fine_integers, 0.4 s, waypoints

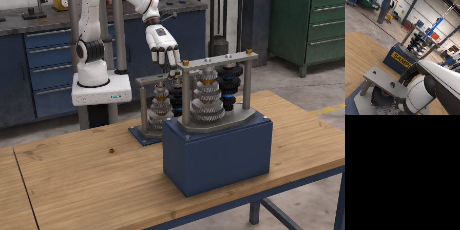R 612 320 1053, 6 2 -100, 96 28 6, 45, tips 21 34 176, 33 100 178, 9 100 178, -14 61 80, -31 59 72. Base. Camera 2315 79 1676, -90 13 -43, 16 99 -2
61180,32017,105290,18635,24859,777,4549,2058,3353,17613,3289,10022,17783,851,10043,17767,-1445,6144,7956,-3091,5927,7198,0,0,0

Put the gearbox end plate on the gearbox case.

61111,31969,104756,18632,24855,780,3102,2328,6836,16523,3118,8241,17361,869,8234,17146,-1478,6189,7919,-3008,5839,7247,-13,0,0
